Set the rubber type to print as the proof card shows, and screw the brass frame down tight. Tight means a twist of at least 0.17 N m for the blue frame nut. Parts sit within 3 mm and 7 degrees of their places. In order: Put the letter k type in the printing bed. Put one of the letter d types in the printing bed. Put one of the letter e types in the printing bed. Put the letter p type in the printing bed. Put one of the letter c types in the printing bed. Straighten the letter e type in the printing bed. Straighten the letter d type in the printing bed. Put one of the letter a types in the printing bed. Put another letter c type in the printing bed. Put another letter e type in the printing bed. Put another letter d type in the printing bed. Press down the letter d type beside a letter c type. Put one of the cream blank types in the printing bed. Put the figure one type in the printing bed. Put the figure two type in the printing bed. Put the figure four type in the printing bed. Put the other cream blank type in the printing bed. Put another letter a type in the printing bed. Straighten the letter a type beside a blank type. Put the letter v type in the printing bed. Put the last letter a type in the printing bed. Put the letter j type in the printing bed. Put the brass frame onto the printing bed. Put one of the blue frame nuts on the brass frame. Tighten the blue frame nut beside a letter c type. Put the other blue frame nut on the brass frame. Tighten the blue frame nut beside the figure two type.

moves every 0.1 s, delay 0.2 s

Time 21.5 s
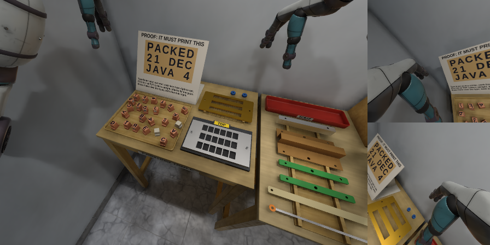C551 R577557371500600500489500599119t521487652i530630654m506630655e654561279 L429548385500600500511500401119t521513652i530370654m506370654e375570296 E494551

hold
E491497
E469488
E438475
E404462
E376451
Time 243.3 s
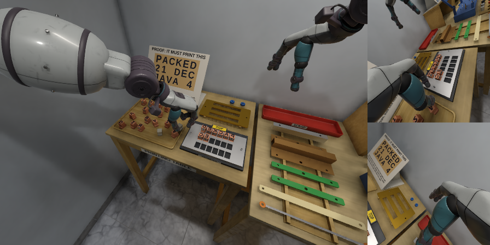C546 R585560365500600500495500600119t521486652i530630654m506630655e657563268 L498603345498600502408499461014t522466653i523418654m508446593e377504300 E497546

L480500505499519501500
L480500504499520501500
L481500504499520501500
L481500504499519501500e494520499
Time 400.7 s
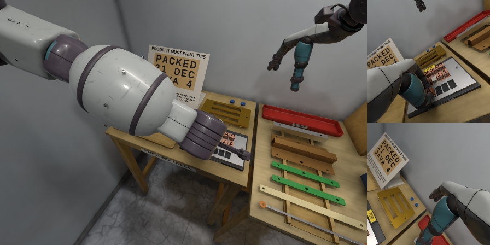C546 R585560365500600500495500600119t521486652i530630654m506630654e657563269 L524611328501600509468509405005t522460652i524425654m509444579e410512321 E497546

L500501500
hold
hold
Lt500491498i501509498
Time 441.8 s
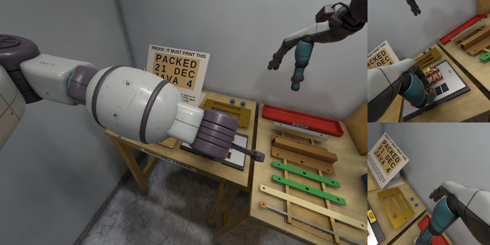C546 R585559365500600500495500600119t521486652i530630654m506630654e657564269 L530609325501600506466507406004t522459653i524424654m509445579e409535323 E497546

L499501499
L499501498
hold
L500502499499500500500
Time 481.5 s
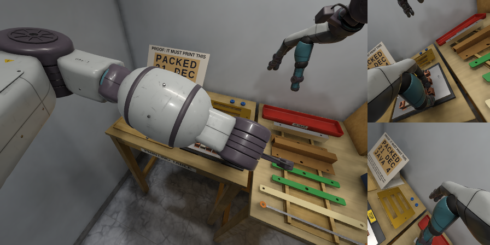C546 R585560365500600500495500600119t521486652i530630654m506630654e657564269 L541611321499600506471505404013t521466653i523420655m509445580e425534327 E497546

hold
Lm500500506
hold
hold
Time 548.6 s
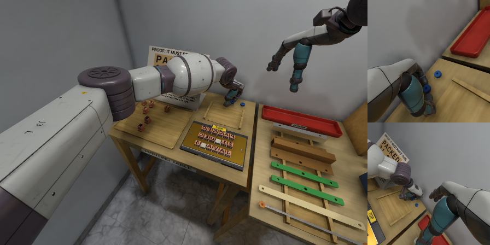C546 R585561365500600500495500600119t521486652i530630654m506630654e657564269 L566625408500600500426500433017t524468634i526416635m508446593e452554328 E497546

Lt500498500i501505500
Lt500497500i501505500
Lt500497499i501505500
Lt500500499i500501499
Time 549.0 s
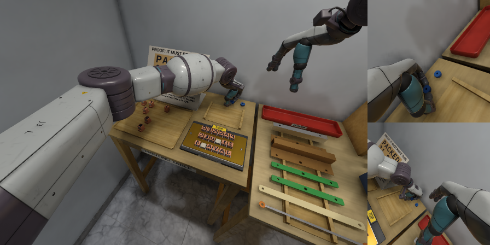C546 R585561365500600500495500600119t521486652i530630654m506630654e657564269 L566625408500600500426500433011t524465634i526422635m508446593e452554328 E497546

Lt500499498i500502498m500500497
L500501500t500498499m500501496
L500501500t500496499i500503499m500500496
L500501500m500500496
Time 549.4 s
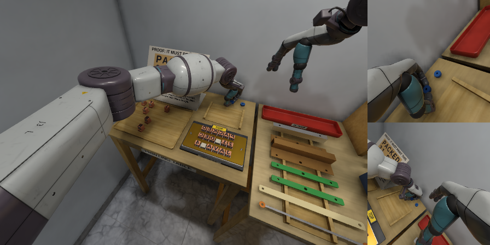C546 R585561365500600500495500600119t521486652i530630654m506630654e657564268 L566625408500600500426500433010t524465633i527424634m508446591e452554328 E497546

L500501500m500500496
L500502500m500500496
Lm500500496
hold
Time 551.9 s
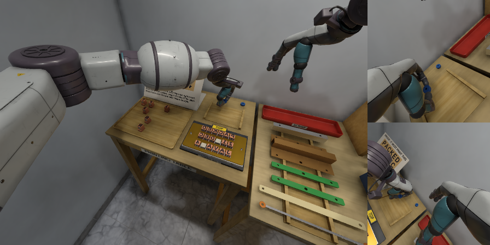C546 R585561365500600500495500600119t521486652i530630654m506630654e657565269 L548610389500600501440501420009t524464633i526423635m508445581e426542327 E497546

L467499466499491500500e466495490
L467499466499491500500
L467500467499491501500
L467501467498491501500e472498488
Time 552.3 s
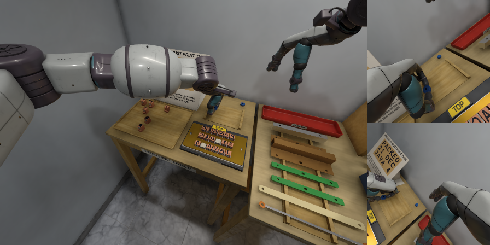C546 R585561365500600500495500600119t521486652i530630654m506630654e657564268 L533609374501600501451501413009t524464633i526423635m508445581e410540323 E497546

L468501467498491501500
L469501468499491501500
L472503471499492501500e478500489
L477504476499494501500
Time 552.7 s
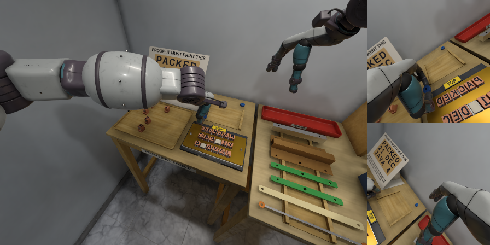C546 R585562365500600500495500600119t521486652i530630654m506630654e657564268 L519609361501600500463501407009t524464633i526423635m508445581e396540318 E497546

L482504481499495501500
L485506485499496501500
L489506490499497501500
L492506493499498501500
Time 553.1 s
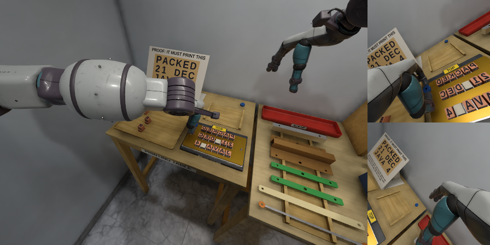C546 R585561365500600500495500600119t521486652i530630654m506630654e657564268 L510611351501600500471500404009t524464633i526423635m508445581e388540313 E497546

L496506496
L498506498500499501500e500500501
L499505499
L500503499
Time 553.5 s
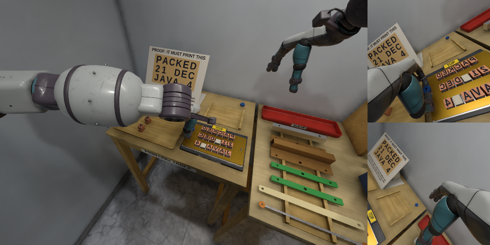C546 R585561365500600500495500600119t521486652i530630654m506630654e657564268 L507613348500600500474499403009t524464633i526423635m508445581e385542312 E497546

hold
hold
hold
hold
L500501500500500499500
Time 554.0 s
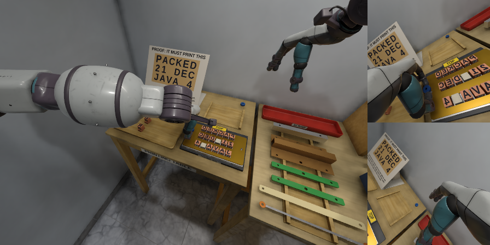C546 R585561365500600500495500600119t521486652i530630654m506630654e657564269 L507613348499600500474499403009t524464633i526423635m508445581e385541312 E497546

L500503500
L500504500
L500505500
L500504500t501498500
L500503500
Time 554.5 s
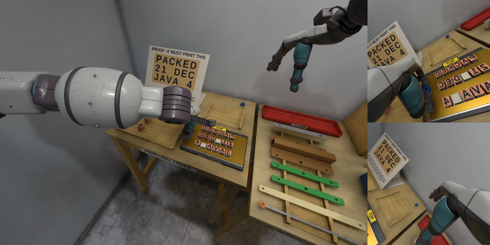C546 R585561365500600500495500600119t521486652i530630654m506630654e657564269 L507614348500600500475500403009t524464633i526423635m508445581e385542312 E497546

L500502500
L500503500t501497499i501504499
hold
L500502500
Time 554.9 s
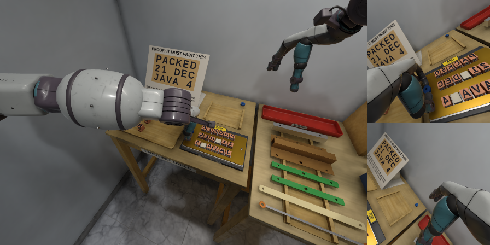C546 R585561365500600500495500600119t521486652i530630654m506630654e657564269 L507616348500600500474500403010t524464634i526424635m508445581e385543312 E497546

L500502500
L500502500
L500499500
L500499499
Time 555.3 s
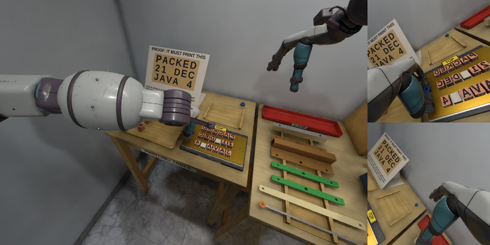C546 R585561365500600500495500600119t521486652i530630654m506630654e657564269 L507617348500600500475500403010t525464633i527424635m508445581e385544312 E497546

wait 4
Li500502499m500500501
Lt500501500i500497500m500500503
Lt500503500i500495500
Lt501503500m500500503
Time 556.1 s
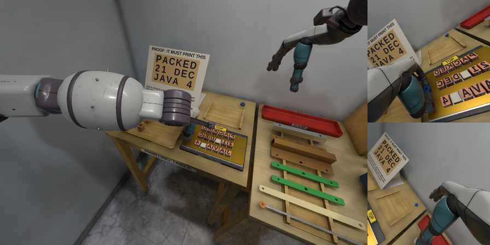C546 R585561365500600500495500600119t521486652i530630654m506630654e657564268 L507617348500600500475500403010t525464633i527424635m508445581e385544312 E497546

Li499498500m500500503
Lt502500500m500500503
hold
Lt501498500i500502500m500500502
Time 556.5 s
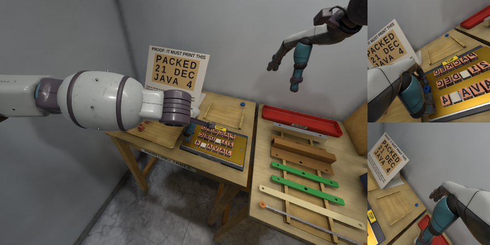C546 R585561365500600500495500600119t521486652i530630654m506630654e657564269 L507617348500600500474500403015t525467633i526419635m508445585e385544312 E497546

Lt500496499i501506499
Lt500494499i501508499
Lt499494499i501507499m500500501
Lt498496499
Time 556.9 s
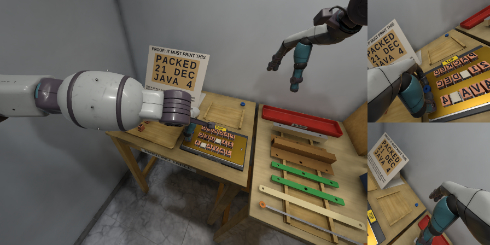C546 R585561365500600500495500600119t521486652i530630654m506630654e657564269 L507617348500600500475500403010t527464633i526422635m508445588e385544312 E497546

Lt497496499i502505498
Lt496496499i504505498
Lt495495499i505506498m500500501
Lt495494499i505507498
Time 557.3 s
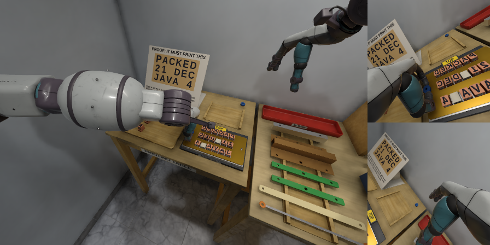C546 R585561365500600500495500600119t521486652i530630654m506630654e657564269 L507617348500600500475500403009t524463633i527424636m508445589e385544312 E497546

Lt495493499i504507498
Lt495493498i503507498
Lt497492498
Lt497498500i503501500
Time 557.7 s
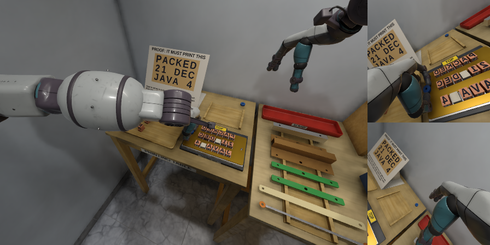C546 R585561365500600500495500600119t521486652i530630654m506630654e657564269 L507617348500600500474500403006t517462634i535426636m508445590e385544312 E497546

Lt496501500i503498500
Lt496503500i504496500
Lt499503500i500496500
Lt506504500i495495500
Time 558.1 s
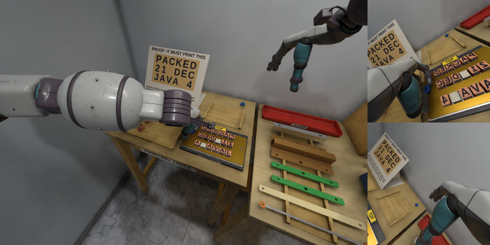C546 R585561365500600500495500600119t521486652i530630654m506630654e657564269 L507617348500600500475500403005t512461634i539427635m508445590e385544312 E497546

Lt512504500i489495500
Lt514503500i488496500
Lt510501500i492499500
Lt505498499i497503499
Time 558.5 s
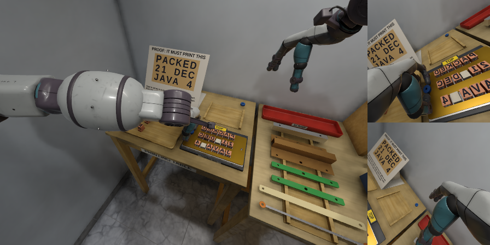C546 R585561365500600500495500600119t521486652i530630654m506630654e657564269 L507617348500600500475500403013t520466634i532420636m508445590e385544312 E497546

Lt501495499i500507499
Lt500493499i501508499
Lt499495499i501506499
Lt497496499i501505498
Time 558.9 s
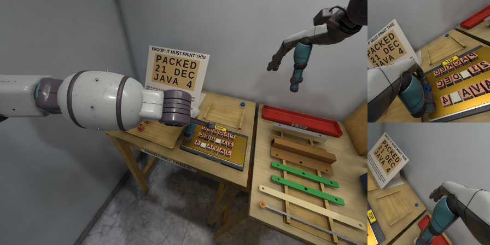C546 R585561365500600500495500600119t521486652i530630654m506630654e657564269 L507617348500600500475500403010t527464633i527423635m508445590e385544312 E497546

Lt496495499i502505498
Lt495495499i504506498
Lt494494498i505506498
Lt494493498i505507498
Lt495493498i504507498
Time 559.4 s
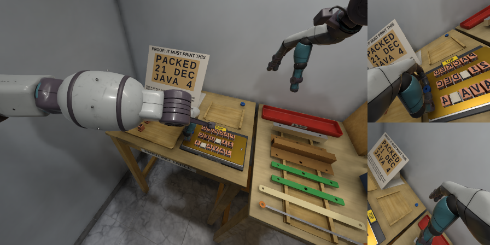C546 R585561365500600500495500600119t521486652i530630654m506630654e657564269 L507617348500600500475500403009t523463634i529424636m508445590e385544312 E497546

Lt497492499i503507498
Lt498493499
Lt496500500i502499500
Lt495503500i503496500
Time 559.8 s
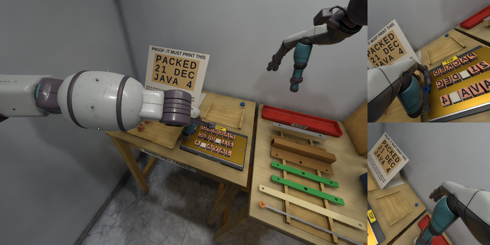C546 R585561365500600500495500600119t521486652i530630654m506630654e657564269 L507617348500600500474500403004t515461634i537428635m508445590e385544312 E497546

Lt497504500i502496500
Lt504504500i498495500
Lt510504500i491494500
Lt514503500i488495500
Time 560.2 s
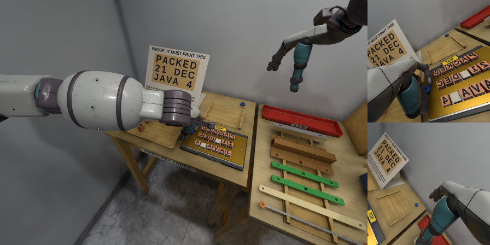C546 R585561365500600500495500600119t521486652i530630654m506630654e657564269 L507617348500600500475500403007t510462634i540425635m508445590e385544312 E497546

Lt511502500i490498500
Lt506499499i495502499
Lt502496499i499506499
Lt501494499i501508499
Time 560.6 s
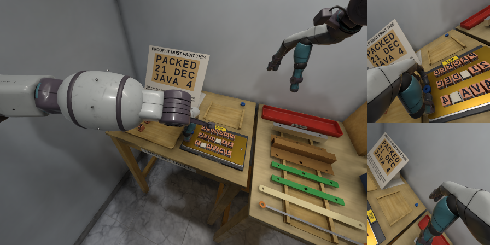C546 R585561365500600500495500600119t521486652i530630654m506630654e657564269 L507617348500600500475500403014t524466634i528419635m508445590e385544312 E497546

Lt499495499
hold
Lt497495499i502505498
Lt496495499i504506498
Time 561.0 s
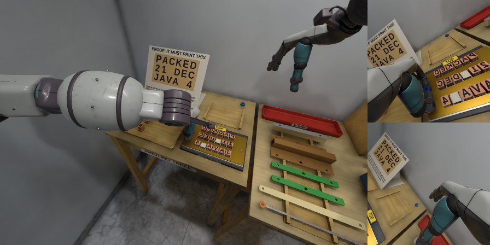C546 R585561365500600500495500600119t521486652i530630654m506630654e657564269 L507617348500600500475500403009t526464633i527423636m508445590e385544312 E497546

Lt495495499i505506498
Lt494494498i504507498
Lt495493498i504507498
Lt496493498i503507498
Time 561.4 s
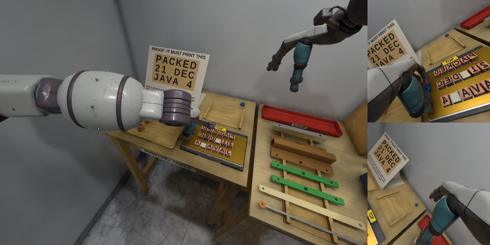C546 R585561365500600500495500600119t521486652i530630654m506630654e657564269 L507617348500600500475500403008t521463634i532424636m508445590e385544312 E497546

Lt497493499i502507498
Lt497499500i503501500
Lt496502500i503497500
Lt497503500i503496500
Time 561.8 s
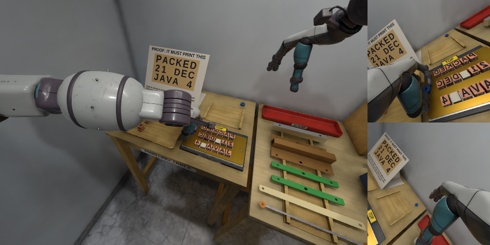C546 R585561365500600500495500600119t521486652i530630654m506630654e657564269 L507617348500600500474500403003t514460634i538428635m508445590e385544312 E497546

Lt500503500i499495500
Lt507504500i493495500
Lt513504500i488495500
Lt513503500i488497500
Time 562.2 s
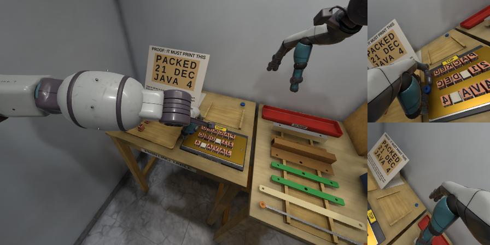C546 R585561365500600500495500600119t521486652i530630654m506630654e657564268 L507617348500600500475500403009t512463634i539423636m508445590e385544312 E497546

Lt508500499i493500499
Lt504497499i498504499
Lt501494499i501507499
Lt499494499i501507499
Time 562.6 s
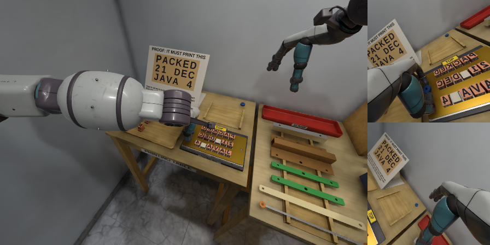C546 R585561365500600500495500600119t521486652i530630654m506630654e657564269 L507617348500600500475500403013t526466633i526420635m508445590e385544312 E497546

Li501506499
Lt498496499
Lt497496499i503505498
L500501500t495495499i504506498
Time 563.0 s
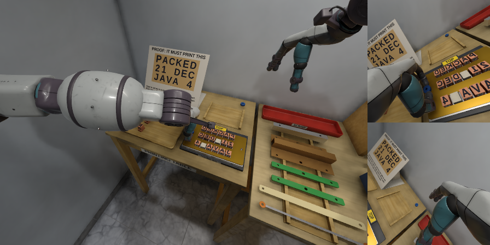C546 R585561365500600500495500600119t521486652i530630654m506630654e657564269 L507617348500600500475500403009t526463633i527424636m508445590e385544312 E497546

Lt494494499i505506498
Lt494493499i505507498
Lt495493498i504507498
Lt497492498i503507498
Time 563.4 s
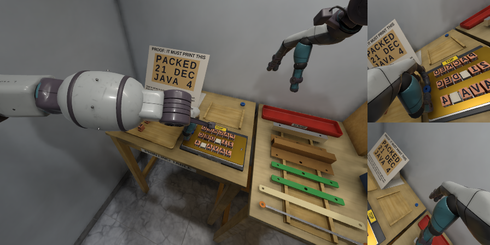C546 R585561365500600500495500600119t521486652i530630654m506630654e657564269 L507617348500600500475500403007t519463634i532425636m508445590e385544312 E497546

Lt497498500i503502500
Lt497500500i503498500
Lt496503500i503496500
Lt498503500i501495500
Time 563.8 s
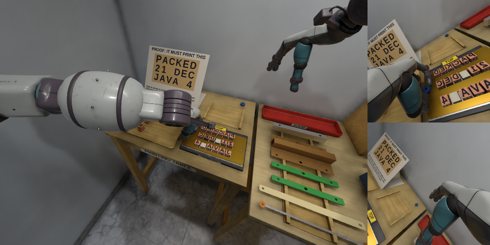C546 R585561365500600500495500600119t521486652i530630654m506630654e657564269 L507617348500600500474500403003t513461634i538429635m508445590e385544312 E497546

Lt505504500i496495500
Lt511504500i490495500
Lt514503500i487496500
Lt510501500i491499500
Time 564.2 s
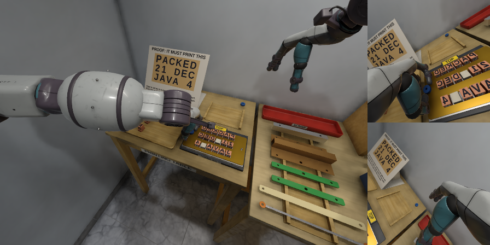C546 R585561365500600500495500600119t521486652i530630654m506630654e657564269 L507617348500600500475500403011t514464634i537422635m508445590e385544312 E497546

Lt505498499i496503499
Lt502495499i500506499
Lt501494499i501507499
Lt499495499i501506499
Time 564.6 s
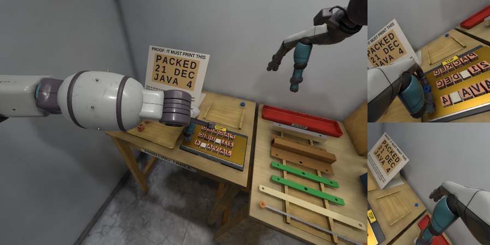C546 R585561365500600500495500600119t521486652i530630654m506630654e657564269 L507617348500600500475500403012t526465633i526422635m508445590e385544312 E497546

Lt498495499
Lt497495499i502505498
Lt496495498i504506498
Lt495494498i505506498
Lt494494498i505507498
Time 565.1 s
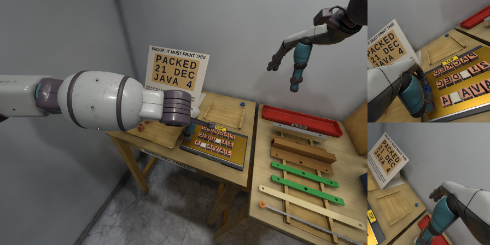C546 R585561365500600500495500600119t521486652i530630654m506630654e657564269 L507617348500600500475500403009t525463634i527424636m508445590e385544312 E497546

Lt494493499i504507498
Lt496492499i503507498
hold
Lt497499500i503500500
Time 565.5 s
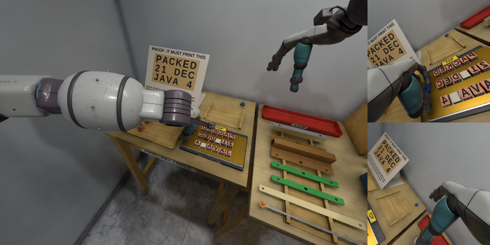C546 R585561365500600500495500600119t521486652i530630654m506630654e657564269 L507617348500600500474500403006t517462633i535427635m508445590e385544312 E497546

Lt496502500i504497500
Lt496503499i503496500
Lt501503499i498495500
Lt509504500i492494500
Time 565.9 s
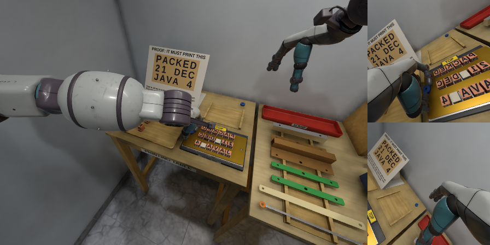C546 R585561365500600500495500600119t521486652i530630654m506630654e657564269 L507617348500600500475500403005t512461634i539427635m508445590e385544312 E497546

Lt514504500i488495500
Lt513503500i489497500
Lt507500500i494501500
Lt502497499i498505499
